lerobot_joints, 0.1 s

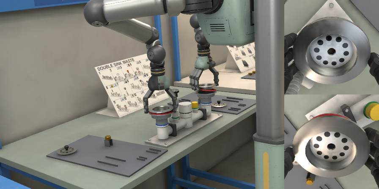R joints 85 48 -113 133 -72 -21 109, 334 -206 170, 0 0 -100, 43 90 0, 103, tips 0 -63 145, 23 53 147, 0 57 146, -23 55 147. L joints 88 31 -120 128 -66 -20 45, 337 139 149, 0 0 -100, 74 67 0, 103, tips 0 62 145, 23 -55 147, 0 -59 146, -23 -54 147. Torso joints 937. Base. Camera -706 1397 641, 65 -72 -25, -75 -65 -9
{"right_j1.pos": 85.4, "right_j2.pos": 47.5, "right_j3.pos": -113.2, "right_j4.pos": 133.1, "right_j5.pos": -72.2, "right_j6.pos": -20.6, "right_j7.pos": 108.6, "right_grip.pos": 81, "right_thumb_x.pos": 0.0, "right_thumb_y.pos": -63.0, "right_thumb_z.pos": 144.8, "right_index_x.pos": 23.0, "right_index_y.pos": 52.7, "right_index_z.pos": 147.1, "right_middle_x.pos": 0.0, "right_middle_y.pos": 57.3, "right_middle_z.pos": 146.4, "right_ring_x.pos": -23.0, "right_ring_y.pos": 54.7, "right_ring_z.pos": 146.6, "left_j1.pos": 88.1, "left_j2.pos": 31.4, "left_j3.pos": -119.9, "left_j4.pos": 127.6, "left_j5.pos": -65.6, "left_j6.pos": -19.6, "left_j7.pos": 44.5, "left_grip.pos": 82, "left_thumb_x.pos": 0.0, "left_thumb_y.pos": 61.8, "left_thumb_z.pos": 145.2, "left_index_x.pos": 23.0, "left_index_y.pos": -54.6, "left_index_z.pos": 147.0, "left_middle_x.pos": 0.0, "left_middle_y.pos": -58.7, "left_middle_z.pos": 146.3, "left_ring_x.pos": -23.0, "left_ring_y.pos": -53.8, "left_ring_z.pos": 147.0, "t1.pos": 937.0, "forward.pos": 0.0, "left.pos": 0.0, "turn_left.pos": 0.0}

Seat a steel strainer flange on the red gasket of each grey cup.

{"right_j1.pos": 86.8, "right_j2.pos": 43.6, "right_j3.pos": -116.1, "right_j4.pos": 134.1, "right_j5.pos": -73.8, "right_j6.pos": -24.3, "right_j7.pos": 114.2, "right_grip.pos": 70, "right_thumb_x.pos": 0.0, "right_thumb_y.pos": -59.4, "right_thumb_z.pos": 145.8, "right_index_x.pos": 23.0, "right_index_y.pos": 53.7, "right_index_z.pos": 147.1, "right_middle_x.pos": 0.0, "right_middle_y.pos": 53.6, "right_middle_z.pos": 146.7, "right_ring_x.pos": -23.0, "right_ring_y.pos": 54.7, "right_ring_z.pos": 147.6, "left_j1.pos": 87.9, "left_j2.pos": 31.5, "left_j3.pos": -120.0, "left_j4.pos": 127.4, "left_j5.pos": -65.4, "left_j6.pos": -19.8, "left_j7.pos": 44.3, "left_grip.pos": 70, "left_thumb_x.pos": 0.0, "left_thumb_y.pos": 56.1, "left_thumb_z.pos": 146.1, "left_index_x.pos": 23.0, "left_index_y.pos": -52.9, "left_index_z.pos": 147.3, "left_middle_x.pos": 0.0, "left_middle_y.pos": -54.5, "left_middle_z.pos": 146.9, "left_ring_x.pos": -23.0, "left_ring_y.pos": -51.7, "left_ring_z.pos": 147.2, "t1.pos": 938.7, "forward.pos": 0.1, "left.pos": 0.0, "turn_left.pos": 0.0}
